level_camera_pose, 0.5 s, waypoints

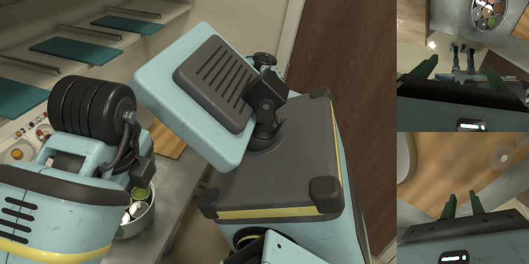R -29 640 916, -1 100 -1, 79 1 61, 32. L -94 376 290, 6 98 20, 32 -21 92, 110. Base. Camera 1582, 2 63 78, 100 -4 0
R493660479499600499579501561032 L476594322506598520532479592110 B500500500

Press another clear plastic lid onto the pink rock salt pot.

R504664502500600500579500561032
